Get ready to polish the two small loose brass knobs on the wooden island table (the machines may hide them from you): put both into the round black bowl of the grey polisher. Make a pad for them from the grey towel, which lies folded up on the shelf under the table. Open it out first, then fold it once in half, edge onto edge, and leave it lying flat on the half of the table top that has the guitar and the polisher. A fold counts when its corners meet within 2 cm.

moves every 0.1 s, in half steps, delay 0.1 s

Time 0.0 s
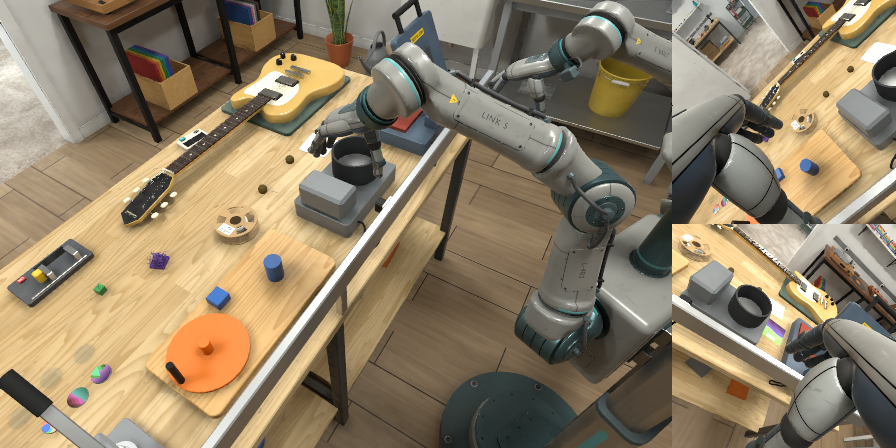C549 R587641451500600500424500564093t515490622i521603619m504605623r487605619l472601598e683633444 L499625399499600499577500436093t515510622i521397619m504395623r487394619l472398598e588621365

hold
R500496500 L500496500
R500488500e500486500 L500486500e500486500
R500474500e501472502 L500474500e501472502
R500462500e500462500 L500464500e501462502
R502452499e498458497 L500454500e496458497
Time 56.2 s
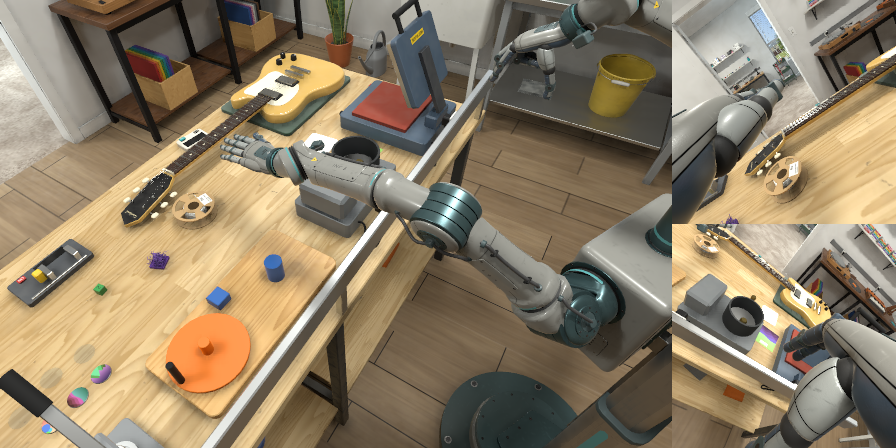C549 R587625451500600500424500564093t515490622i524603619m506605623r492532579l482532571e683618444 L446676455476590535572541445027t555396575i527360592m504349596r482358592l460380581e536630365

L550410511503516501500
L550410511503516501500e513480470
L552410510503514501500e512482473
L552408510503516501500
L552406510504516503500
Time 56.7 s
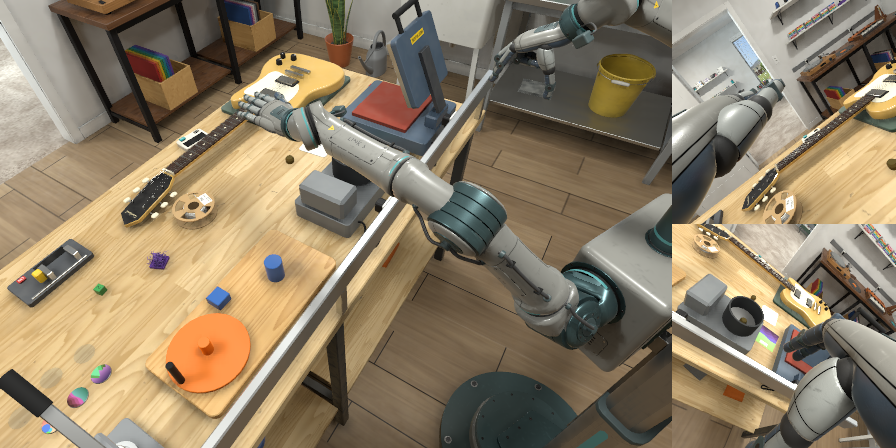C549 R587625451500600500424500564093t515490622i524603619m506605623r492532579l482532571e683618444 L460651458480589541563544436027t555396575i527360592m504349596r482358592l460380581e541623357

L547414510504514503500
L529450507
L508484502500504500500
hold
hold
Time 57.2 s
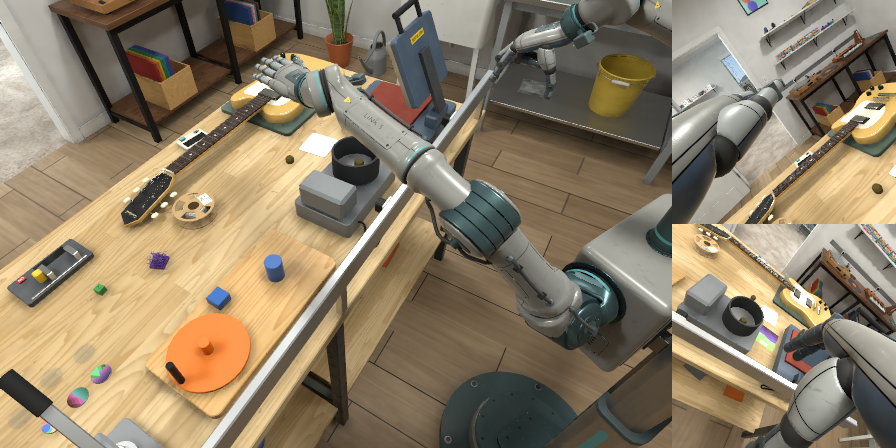C549 R588625451500600500424500564093t515490622i524603619m506605623r492532579l482532571e683618444 L470634460482588544555546431027t555396575i527360592m504349596r482358592l460380581e543620355

hold
hold
L503498501
hold
hold
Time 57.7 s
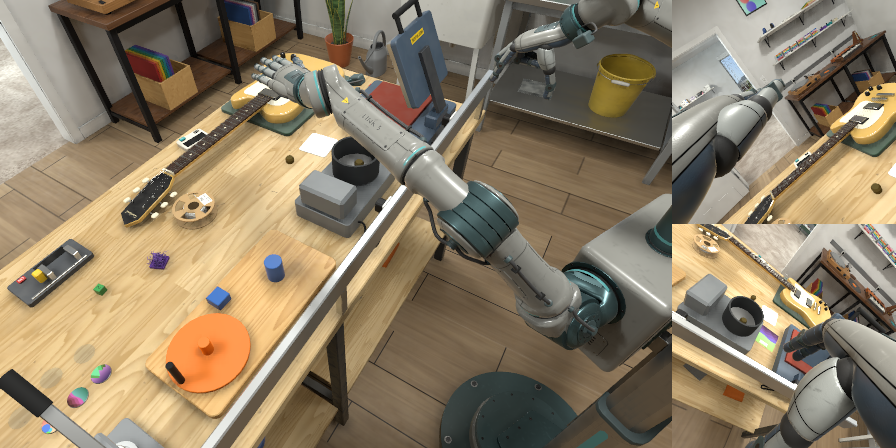C549 R588625451500600500424500564093t515490622i524603619m506605623r492532579l482532571e683618444 L470634460483588545555546431027t555396575i527360592m504349596r482358592l460380581e543620355

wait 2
L503500501
L509498504499502498500
L524494510498504497500
L542488518500508496500e501498497
L558480522499512494500e500500496
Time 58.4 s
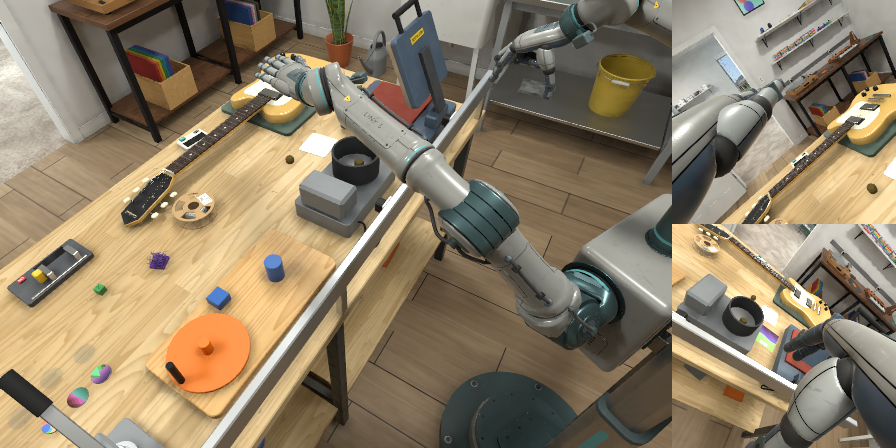C549 R587625451500600500424500564093t515490622i524603619m506605623r492532579l482532571e683618444 L472633461485588544555545430027t555396575i527360592m504349596r482358592l460380581e544620355

L573474523496516493500e501500497
L587466524495518491500e501498497
L599458520495518491500e502498495
L609448514494520494500e503498494
L617438503494520497500e503498494
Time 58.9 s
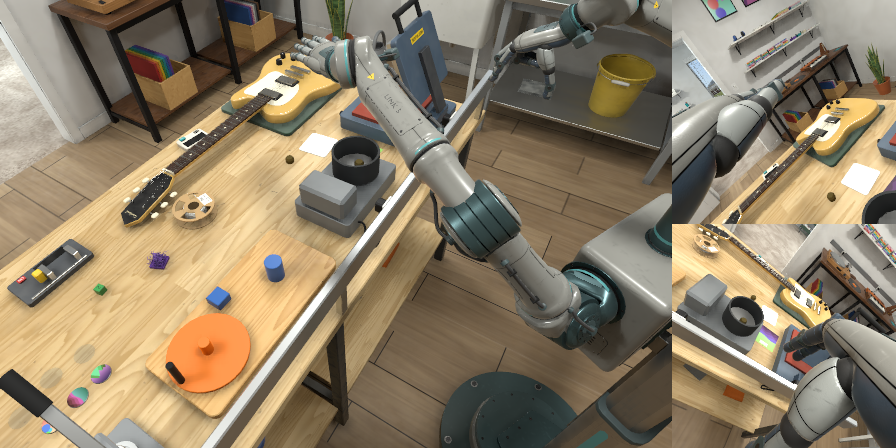C549 R587625451500600500424500564093t515490622i524603619m506605623r492532579l482532571e683618444 L497624467498591542546538420027t555396575i527360592m504349596r482358592l460380581e544619354

L616432490494518497500e502496492
L614428477495516498500e504496491
L611420465497514502500e503496489
L604418453497512506500e503498489
L595414440500508509500e503496489
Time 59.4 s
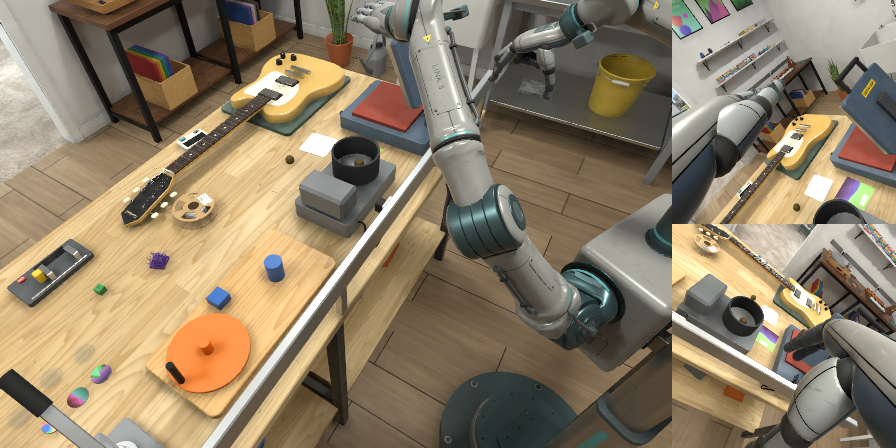C549 R587625451500600500424500564093t515490622i524603619m506605623r492532579l482532571e683618444 L525607463504592538534535413027t555396575i527360592m504349596r482358592l460380581e545618351

L586412429503504510500e504498486
L572414420505500509500e504496486
L559418414508498509500e502496487
L549420408510494510500e501498486
L538426408512492509500e503498485
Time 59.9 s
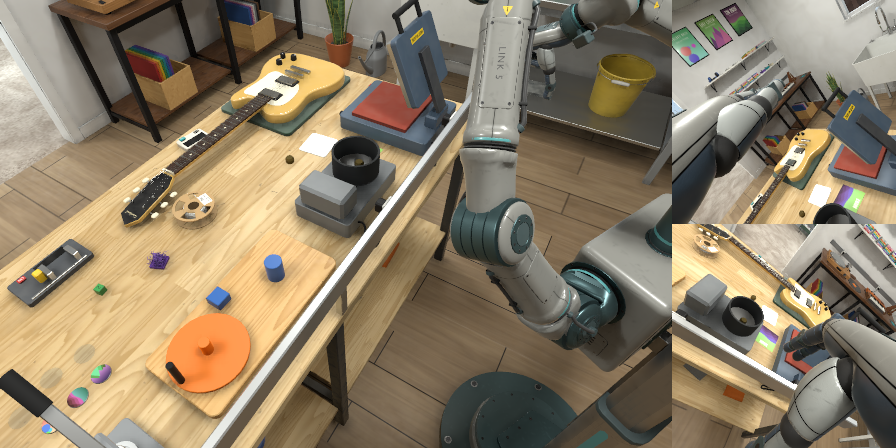C549 R587625451500600500424500564093t515490622i524603619m506605623r492532579l482532571e683618444 L547583443496591542529542414027t555396575i527360592m504349596r483358592l460380581e546617347

L529434408513492507500e503498485
L522442412515490506500e502500487
L513450421514490504500e500502488
L508460429513492502500e501500490
L505468440513492502500e500502491
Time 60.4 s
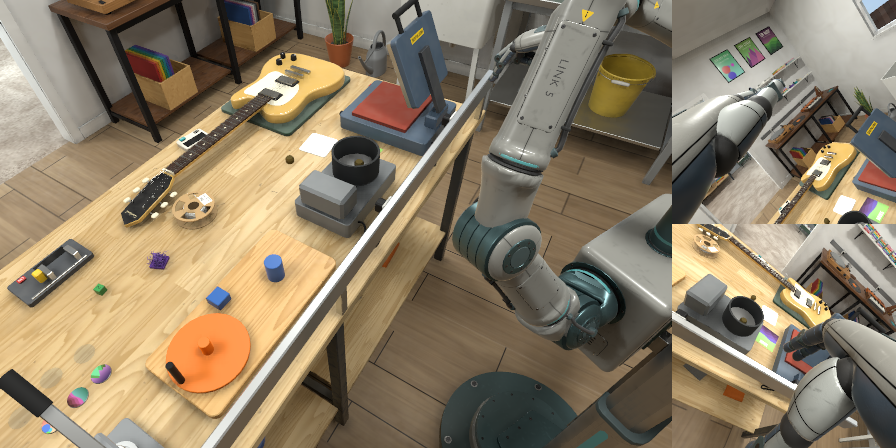C549 R587625451500600500424500564093t515490622i524603619m506605623r492532579l482532571e683618444 L554565419487583554534555424027t555396575i527360592m504349596r483358592l460380581e546617343

L503476452510494501500e501500493
L500484468505496502500e501498497
L500492484503498501500
hold
hold
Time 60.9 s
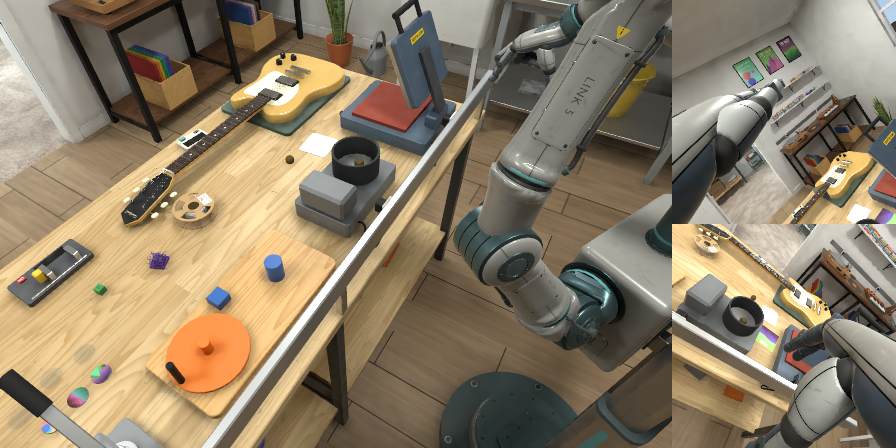C549 R587625451500600500424500564093t515490622i524603619m506605623r492532579l482532571e683618444 L555559407483578560537561430027t555396575i527360592m504349596r483358592l460380581e546618341

hold
hold
E501497
E506479
L500500500 E516449
E526416
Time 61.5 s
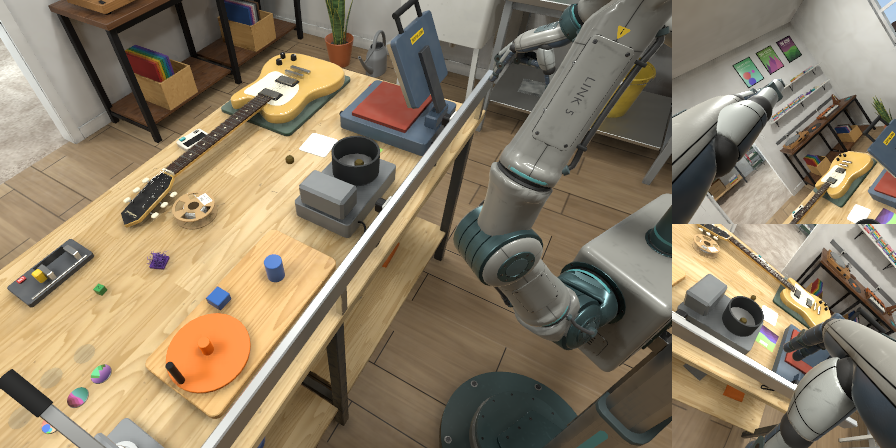C549 R587625451500600500424500564093t515490622i524603619m506605623r492532579l482532571e683618444 L555559407483578560537561430027t555396575i527360592m504349596r483358592l460380581e546617341

E534392
E536385
E533395
E524423
hold
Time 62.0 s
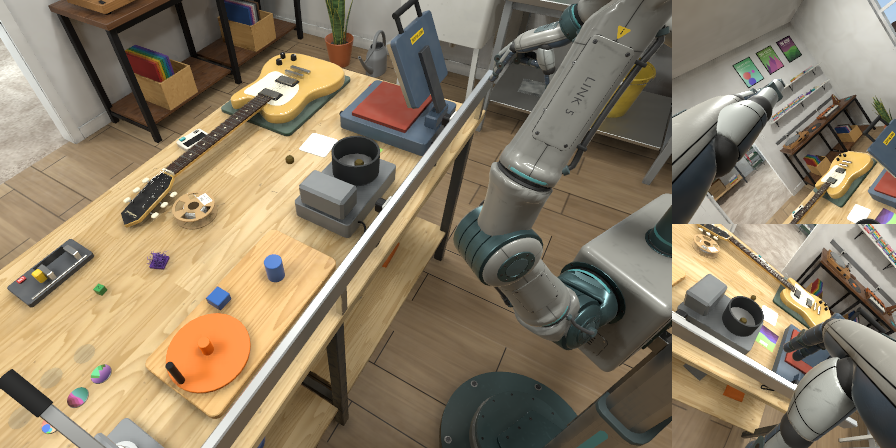C549 R587625451500600500424500564093t515490622i524603619m506605623r492532579l482532571e683618444 L555559407483578560537561430027t555396575i527360592m504349596r483358592l460380581e546617341

hold
hold
hold
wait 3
R500502500
R500506500 L500504500
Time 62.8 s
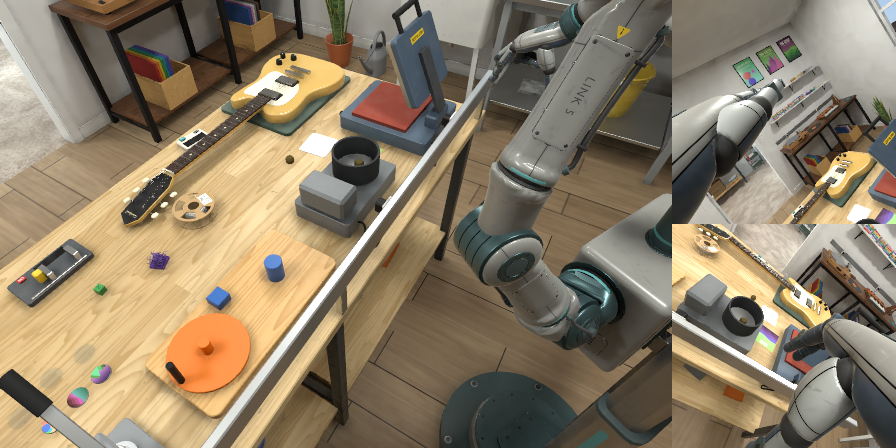C549 R587625451500600500424500564093t515490622i524603619m506605623r492532579l482532571e683618444 L555559407483578560537561430027t555396575i527360592m504349596r483358592l460380581e546617341

R500512500e499512498 L500512500e500512500
R500518500e499520498 L500520500e502520501
R500524500e499526498 L500524500e503526503
R500530500e500532500 L500530500e502530501
R500536500e500538500 L500536500e502538499
